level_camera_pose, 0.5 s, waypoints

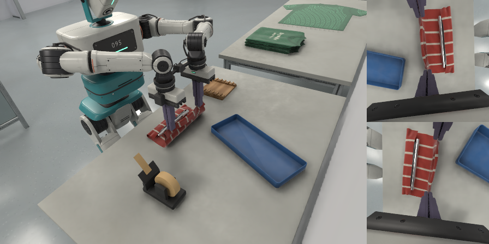R -91 577 688, 0 100 0, 80 0 -60, 2. L 19 577 829, 0 100 0, -80 0 60, 2. Base. Camera 659, -5 63 77, 100 8 0
R477644422500600500580500440002 L505644457500600500420500560002 B500500500

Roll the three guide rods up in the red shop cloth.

R471638426500600500580500440002 L499638462500600500420500560005
